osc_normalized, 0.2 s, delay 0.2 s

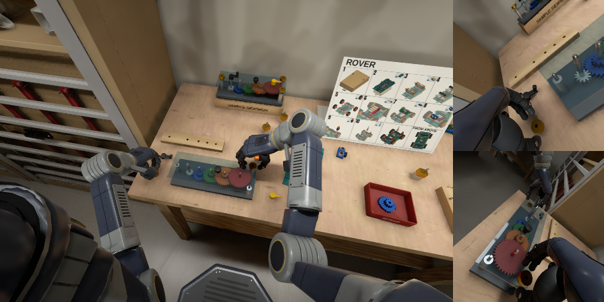R 474 9 83, 0 0 -100, 1 100 0, 35, tips 15 22 124, 24 72 126, 7 71 125, -10 41 66, -21 39 59. L 412 346 33, 0 0 -100, -100 1 0, 34, tips 15 -23 125, 24 -71 125, 6 -72 126, -10 -40 66, -21 -39 60. Base. Head 12 55. Camera 103 16 684, 56 12 -82, 21 -98 0

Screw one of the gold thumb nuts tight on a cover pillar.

[-0.005, -0.004, 0.001, -0.002, -0.002, 0.091, 0.28, 0.000, 0.000, 0.000, 0.000, 0.000, 0.000, 0.000, 0.000, 0.000, 0.000, 0.000, 0.000, 0.000, 0.000, 0.000, 0.000, 0.000, 0.000, 0.000, 0.000, 0.000, 0.29, 0.000, 0.000, 0.000, 0.000, 0.000, 0.000, 0.000, 0.000, 0.000, 0.000, 0.000, 0.000, 0.000, 0.000, 0.000, 0.000, 0.000, 0.000, 0.000, 0.000]
